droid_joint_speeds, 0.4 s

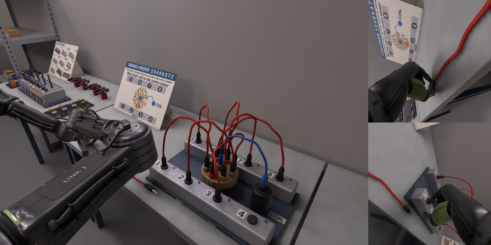R joints 90 -7 -100 83 50 -111 70, 482 27 118, 3 -62 -79, 100 4 0, 13, tips 15 27 124, 15 66 125, 6 43 74, -10 40 66, -21 39 59. L joints 91 60 -122 111 24 -74 63, 486 403 14, 1 62 -79, -100 1 -1, 7, tips 14 -32 124, 15 -64 126, 6 -43 74, -10 -40 66, -21 -39 60. Torso joints 432. Base. Camera 146 -484 602, 65 57 -50, 65 -76 -2

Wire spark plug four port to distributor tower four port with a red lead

[0.00, 0.00, 0.00, 0.00, 0.00, 0.00, 0.00, 0.87, 0.000, 0.000, 0.000, 0.000, 0.000, 0.000, 0.000, 0.000, 0.000, 0.000, 0.000, 0.000, 0.000, 0.000, 0.000, 0.01, 0.00, 0.01, 0.01, 0.02, -0.02, -0.02, 1.00, 0.003, -0.038, -0.014, 0.007, 0.041, -0.016, 0.001, 0.000, -0.002, 0.000, 0.000, 0.000, 0.000, 0.000, -0.003, 0.000, 0.000, 0.000, 0.000]
